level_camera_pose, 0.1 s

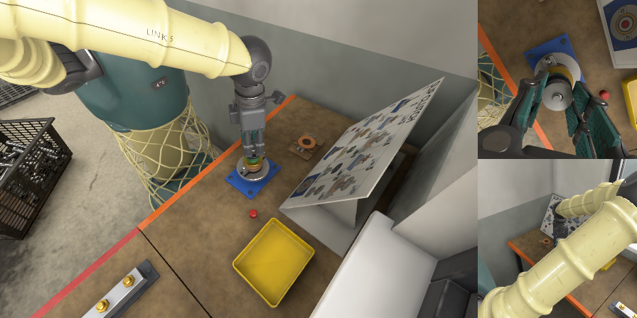R 4 443 393, 1 100 1, 13 1 -99, 36. Base. Camera 588, -6 79 61, 100 7 0
R501611348501600501513501401036 B500500500

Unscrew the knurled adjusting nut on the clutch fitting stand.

R501611348501600501513501401057
